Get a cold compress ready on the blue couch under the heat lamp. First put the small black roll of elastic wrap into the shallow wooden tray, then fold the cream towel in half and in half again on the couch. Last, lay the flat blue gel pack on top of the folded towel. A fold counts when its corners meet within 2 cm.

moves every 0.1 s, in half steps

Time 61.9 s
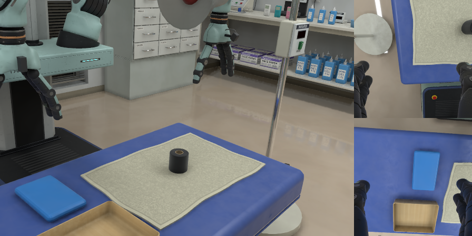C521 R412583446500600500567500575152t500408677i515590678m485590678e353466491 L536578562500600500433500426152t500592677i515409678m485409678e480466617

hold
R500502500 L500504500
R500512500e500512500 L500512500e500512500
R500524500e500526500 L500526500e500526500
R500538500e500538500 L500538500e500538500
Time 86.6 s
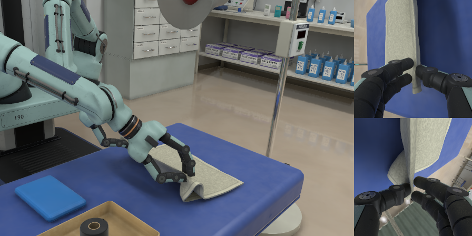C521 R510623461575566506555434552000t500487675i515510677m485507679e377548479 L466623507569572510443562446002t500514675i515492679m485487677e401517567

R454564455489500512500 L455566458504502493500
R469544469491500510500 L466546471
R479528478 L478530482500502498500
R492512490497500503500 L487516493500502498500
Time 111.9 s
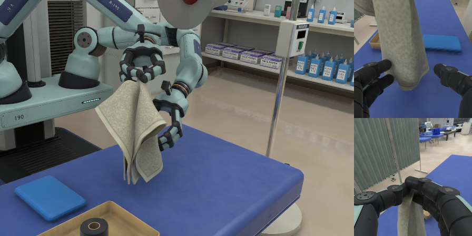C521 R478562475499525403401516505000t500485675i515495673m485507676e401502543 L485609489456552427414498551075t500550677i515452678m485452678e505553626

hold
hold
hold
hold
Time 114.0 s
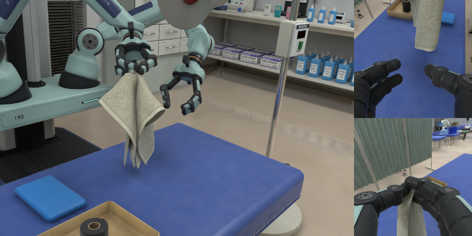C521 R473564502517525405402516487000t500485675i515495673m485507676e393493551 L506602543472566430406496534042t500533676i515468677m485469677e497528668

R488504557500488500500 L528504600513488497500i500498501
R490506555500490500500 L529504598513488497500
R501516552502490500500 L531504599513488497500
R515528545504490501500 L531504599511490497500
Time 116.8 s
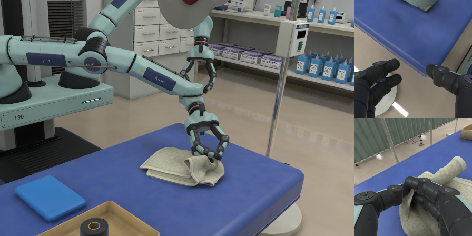C521 R535629504525545414404522483000t500485675i515495673m485507676e434568556 L527605610497584446400499504045t500534676i515467678m485467678e467504696

hold
hold
hold
hold
hold
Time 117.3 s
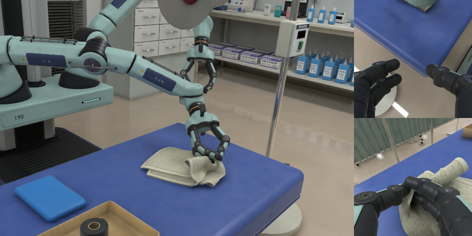C521 R536629504526545415404523483000t500485675i515495673m485507677e434568556 L527605610497584446400499504045t500534676i515467678m485467678e467505696

R500496500 Lt500502500i500498500m500498500
R500492500t500514493i500500499m500490495 Lm500497500
R500490500t500495499i500521504m500510500
R500486502500500498500t500481502i500538505m500524502 Lm500499500
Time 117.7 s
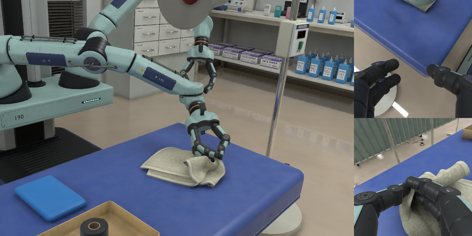C521 R536628504526545415404523483000t500485674i515499674m485510677e434567556 L527605610497584446400499504049t500536676i515465678m485465678e467505696

R494462515509506490500t500477502m500527501
R488434530518512480500i500524502m500522501
R473428532524520469500t500493500m500510500e485408478
R459448523529528466500m500502500e478416464
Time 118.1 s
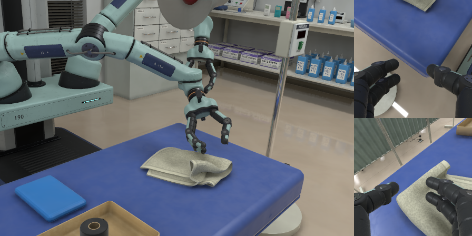C521 R535619508526549417406534490048t500463676i515533678m485535678e432553554 L527605610497584446400499504049t500536676i515465678m485465678e467505696

R447474505533532467500
R438494493533536467500
R434510485533536467500
R432512483533538467500
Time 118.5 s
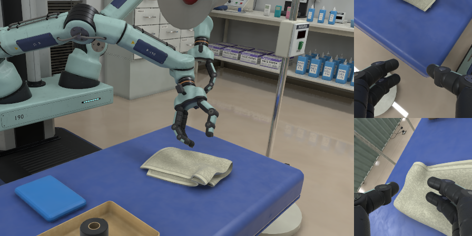C521 R521615509522562424422557524050t500463676i515535678m485536678e426539543 L527605610497584446400498504049t500536676i515465678m485465678e468505696

R433512481533538469500
R433512481533538469500
R435512481532540471500e454472422
R435510479532542471500e453480424 L498500493502500499500
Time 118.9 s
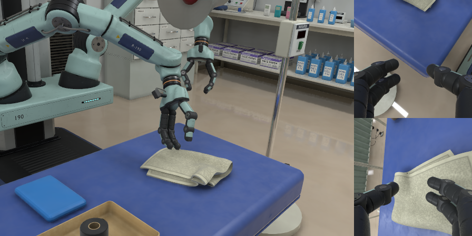C521 R509617506519572433443564552050t500463676i515535678m485536678e417530528 L527605610497584446400498504049t500536676i515465678m485465678e468505696

R440510475530544472500e456486431 L486508457505502497500
R443506471527544476500e458488438 L472516416507506498500e529500460
R450504471526544480500 L465518400509506498500e539504452
R454504472523544483500 L465518402509506498500e536502447
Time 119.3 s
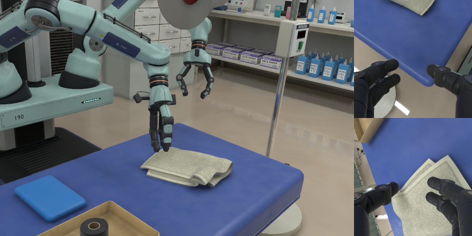C521 R496619501514582444480558579050t500463676i515535678m485536678e408527514 L523608597496586450400499507049t500536676i515465678m485465678e473505689

R457502473520544485500 L466516407507504498500e532498440
R460502471520544485500 L468516407507504498500e531498434
R461498467520544486500 L467516409509506496500e530502431
R463498468521544489500 L467514409509506496500
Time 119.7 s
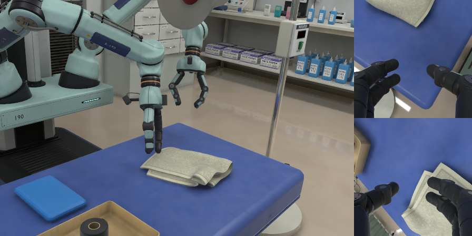C521 R487619495508588453514546588050t500463676i515535678m485536678e401527506 L516611578495589455401500511049t500536676i515465678m485465678e480505676

R467498467521546491500 L467514409509506498500
R468496463521548491500 L468514407509506498500
R467496461520550493500 L467514403509506496500
R465494458520552493500 L465512400509506496500
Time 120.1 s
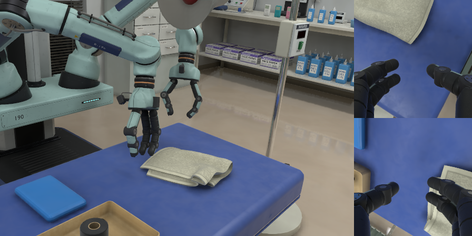C521 R479619488500594465546531583050t500463676i515535678m485536678e395528500 L509615558495592461401501516049t500536676i515465678m485465678e485507658

R467494459520552495500e477516469 L465512400509508496500
R470494457520552495500 L467512401509508496500
R468496457522554495500 L468510399511508497500e513526400
R468494455522554495500 L467510401511508499500
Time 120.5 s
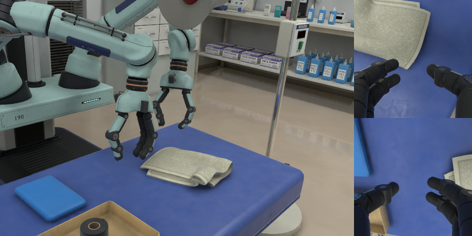C521 R472618480494598481576517563050t500463676i515535678m485536678e390531494 L501617538494595468402501521049t500536676i515465678m485465678e488511637

R468494455522554495500 L465510400511508499500
R468494457522552495500 L465510400511508497500
R468494457520552495500e467520469 L466508399509508496500
R466496456520554495500 L467512401509508496500
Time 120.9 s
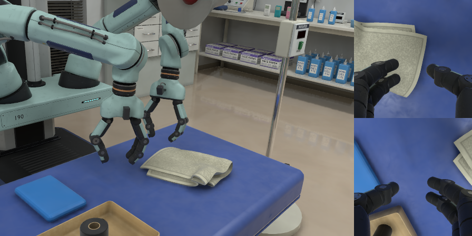C521 R466616471494600499595506531050t500463676i515535678m485536678e383534487 L494619517494597476404500527049t500536676i515465678m485465678e486518615

R466496456522554495500 L470512408509508496500
R466492456522554495500 L480506441507504498500
R468494457522552495500 L491500477
R465494458522552495500
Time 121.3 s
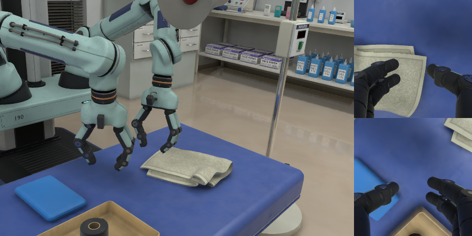C521 R459615462501599516600500493050t500463676i515535678m485536678e375537482 L490621504494598482405500530049t500536676i515465678m485465678e482524600

R467496461520550495500
R478498474511532497500e468514480
R492498490504512499500
R500500500
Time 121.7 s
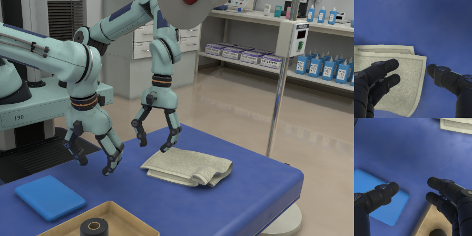C521 R454615457508597524595500469050t500463676i515535678m485536678e368540478 L490621504494598481405500530049t500536676i515465678m485465678e482524601

hold
hold
L499506504504478501500i500501500m500501500
L496510507508454500500
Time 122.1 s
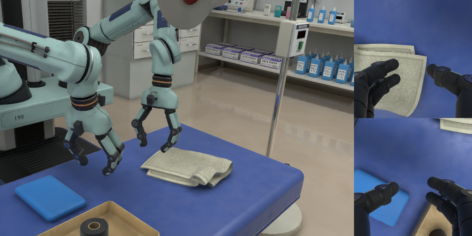C521 R454615457508597524595500469050t500463676i515535678m485536678e368540478 L490621505495598482403500525049t500536676i515465678m485465678e481524600

R500500500 L492510508511442499500e478486482
L494508509511440499500
L496510509511440499500
L494510507511440499500
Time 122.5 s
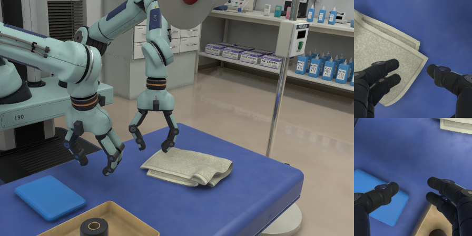C521 R454615457508597524595500469050t500463676i515535678m485536678e369540478 L489623507502599489402500483048t500536676i515466678m485465678e476521596

L494510507511440499500
L494510509511440499500
L494512509511442499500
L494512507511442499500e481510470
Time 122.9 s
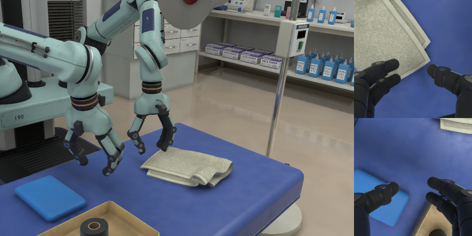C521 R454615457508597524595500469050t500463676i515535678m485536678e369540478 L488625508505600497415503447048t500536676i515466678m485465678e471520590

L496516507511442497500e485514471
L498520508511442497500
L496532507509454498500
L497544505506470500500
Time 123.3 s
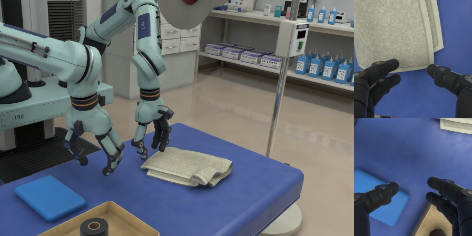C521 R454615457508597524595500469050t500463676i515535678m485536678e369540478 L487630510506600508446510416048t500536676i515466678m485465678e468524584

L499544504502486500500
L500536500
L500520500500500500500
Li500499500
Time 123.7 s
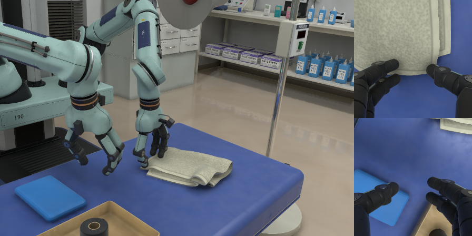C521 R454614457508597524595500470050t500463676i515535678m485536678e368540478 L487636511506599509452511413048t500536676i515466677m485465678e468527582

Lt500500501
Li500500501
Lt500499500m500502500
Lt500491498i500507500m500508499
L501510504t500482495i500514498m500515497
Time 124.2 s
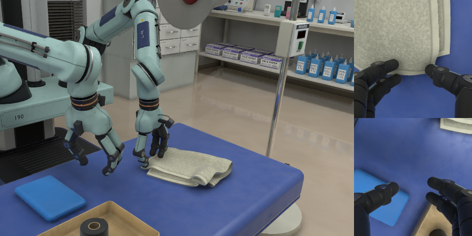C521 R454615457508597524595500469050t500463676i515535678m485536678e368540478 L487636511506599510452511413041t500531675i515466677m485469678e468527582

L500510506t500473491i500522495m500522494
L501508504500500502500t500477492i500522495m500520494
L501508504t500483494i500520495m500516495
L501508504t500489497i500516497m500513497
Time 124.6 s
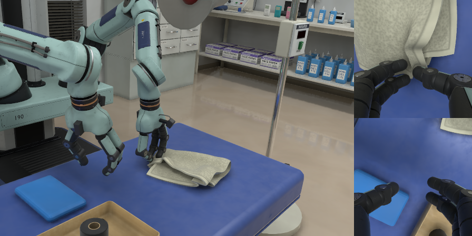C521 R454615457508597524595500469050t500463676i515535678m485536678e369540478 L487636512506599510453512412005t500510670i515482674m485485674e468527582

L501508504500502502500t500489497i500515497m500513497
L501508504t500488496i500514497m500514496
L503508505t500486494i500514496m500515495
L503510505502502500500i500514496
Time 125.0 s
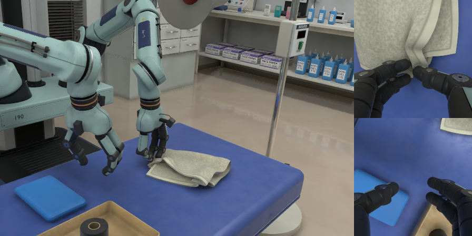C521 R454615457508597524595500469050t500463676i515535678m485536678e368540478 L488636512506599510453512413002t500511671i515486674m485486676e468526583

L502510507t500485493i500514495m500516494
L502510507t500484493
L504510507502500500500
L504510507i500514495m500516493
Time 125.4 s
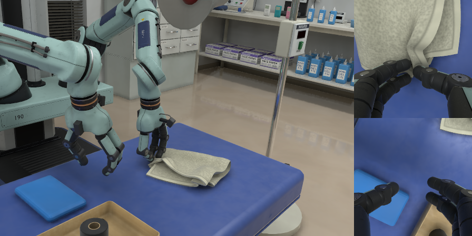C521 R454615457508597524595500469050t500463676i515535678m485536678e368540478 L488636513507599511453513413002t500511672i515487674m485486676e468526583

L502510507t500483492m500517493
L504510509502502500500
L504512509504502501500
L502512509504500501500
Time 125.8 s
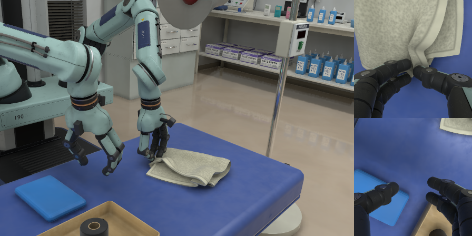C521 R454615457508597524595500470050t500463676i515535678m485536678e369540478 L489636514508599512452514413001t500511672i515488674m485486677e468526583

L502512507504500501500
L504510509i500513495
L504512509504500499500
L504512509504500499500
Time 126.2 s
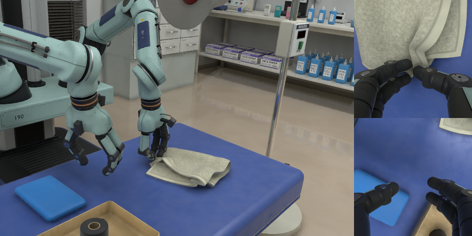C521 R454615457508597524595500470050t500463676i515535678m485536678e369540478 L489636515509599514453516413001t500511672i515489674m485486677e467526582

L502510507504502499500m500518492
hold
L502512507504500501500
Lt500482492
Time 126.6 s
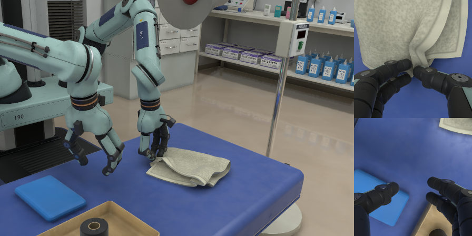C521 R454615457508597524595500469050t500463676i515535678m485536678e369540478 L489636515509598515453518414001t500511672i515489674m485486677e467527582

hold
Li500513495
Li500514495
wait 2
Lt500482491
L501510504
R505502503 L501506504
R526506521498502501500 L503492503
R549512541496504501500 L507476504500500502500
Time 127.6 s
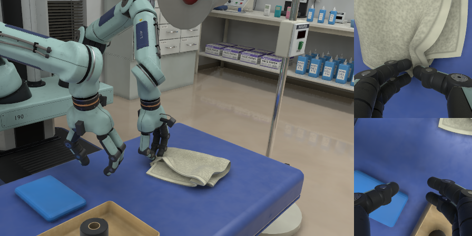C521 R456615458508597523595500469050t500463676i515535678m485536678e370540478 L489635515509598516453518414001t500511673i515489675m485486677e466526581

R563514553495504503500 L517462504495500503500m500519492
R563516551493504502500 L530456505488500505500
R563516551493504502500e550514523 L549462510479502511500t500481491i500515494
R563516551494504500500 L566470517471500517500
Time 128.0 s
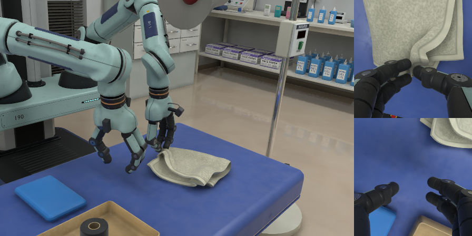C521 R469618469506598519594501466050t500463676i515535678m485536678e381541483 L495628516505600508452509413001t500511673i515488676m485487677e471522589

R565516554496504501500 L577476522466500520500e577498596
R563516553494504500500 L577476522464500520500t500480490i500516493m500519492e576508598
R563516553494504500500 L579476520464502520500
R563514551494504500500 L579476520462502519500
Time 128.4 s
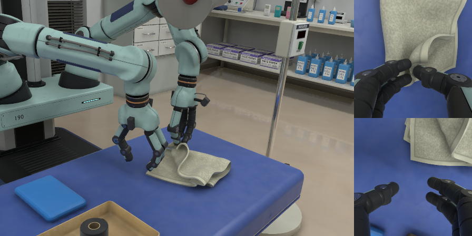C521 R481621479506599516593500464050t500463676i515535678m485536678e393545489 L509623519493599487453485413001t500511674i515488676m485487677e485523608

R563516551493504502500 L579478520462500519500
R560514550493504502500 L573478521464500520500i500516493
R538510530 L547486512478500513500
R514504510 L519496505
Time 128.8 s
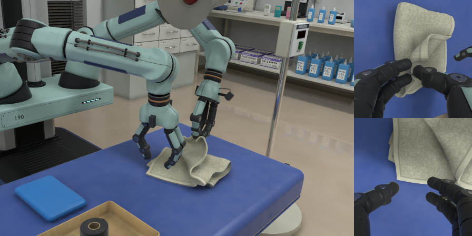C521 R494624489504599511592501461050t500463676i515535678m485536678e405548499 L525618523479591463456458421001t500511674i515489676m485487677e495529622

hold
R500500500 L500502500498500500500
hold
R500498500
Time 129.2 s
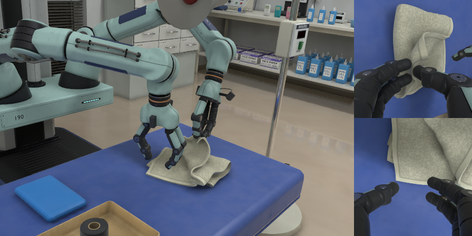C521 R494625489504599511592500461050t500463676i515535678m485536678e404548499 L524618522479590462456457421001t500511674i515489676m485487677e496530622

hold
hold
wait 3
R500504502
R505520512496500499500
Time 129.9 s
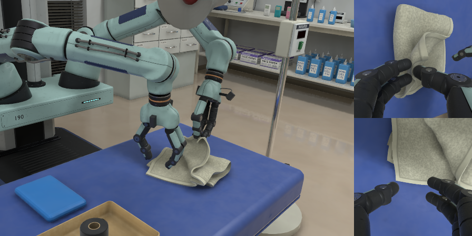C521 R494625489504599511592500461050t500463676i515535678m485536678e404548499 L524618522479590462456457421001t500511674i515489676m485487677e496530622

R509540521492500498500e503514497
R512550526488500499500e506518500
R513550524488500499500
R508542517
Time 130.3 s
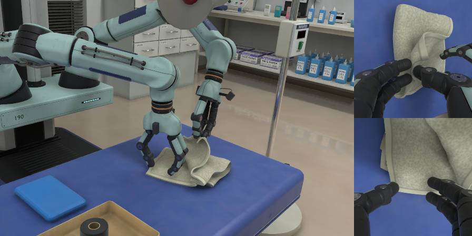C521 R496633493505600505592497461050t500463676i515535678m485536678e406551499 L524618522479590462456457421001t500511674i515489676m485487677e496529622

R504534507496500499500 L500500500
R500518502
hold
Rt500500501
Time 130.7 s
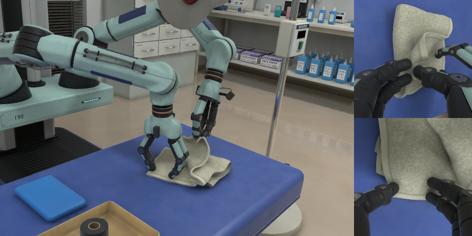C521 R497637494506600502592495461049t500463676i515535678m485535678e406551499 L524618522479590462456457421001t500511674i515489676m485487677e496529622

Ri500502501
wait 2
Rm500501501
R500514502500500500500t500503500i500498500m500497500
R498514501499500498500t500505500i500496500m500495500
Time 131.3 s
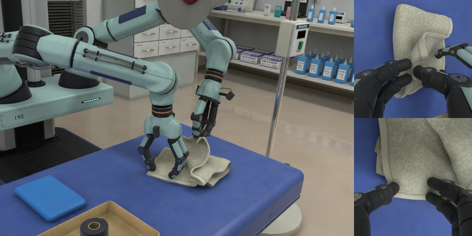C521 R497637494507600502592494461048t500464676i515534677m485534678e406551498 L524618522479590462456457421001t500511674i515489676m485487677e496529622

R498514501497500495500i500496501m500495500
R498514501497500495500t500505500m500495500
Rt500504500i500496500m500495500
Rt500504500i500495500m500495500
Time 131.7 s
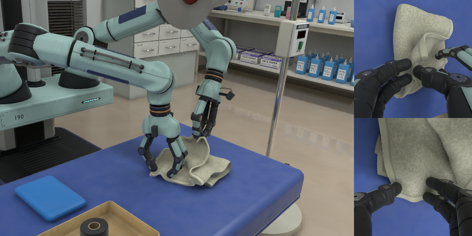C521 R497636495510600501592491461040t500468676i515532678m485530678e403550497 L524618522479590462456457421001t500511674i515489676m485487677e496529622

Rt500504500i500495500m500495500
Ri500495500m500495500
Rt500504501i500495500m500495500
Ri500495500m500495500
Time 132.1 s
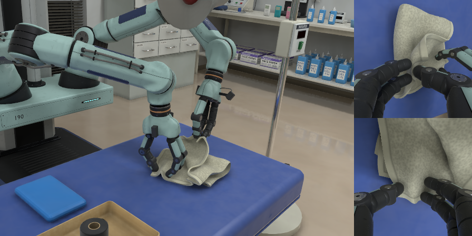C521 R497637495510600501592491461032t500472676i515529678m485525678e403550497 L524618522479590462456457421001t500511674i515489676m485487677e496529622

R498514500498500500500t500504501i500495500m500494500
Rt500504500i500495500m500494500
Rt500505500i500495500m500494500
R499516498500500500500t500504500i500495500m500494500
